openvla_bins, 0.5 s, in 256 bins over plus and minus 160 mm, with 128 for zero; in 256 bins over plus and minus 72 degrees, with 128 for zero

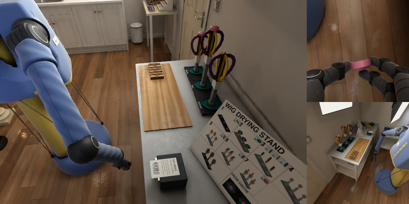R -251 533 1401, -2 57 82, 100 7 -3, 26, tips 0 -25 175, 15 33 179, -15 13 174. Base. Camera 1556, -2 -74 -68

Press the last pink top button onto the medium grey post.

127 102 104 128 128 128 18 128 128 128 128 128 128 128 128 128 128 128 128
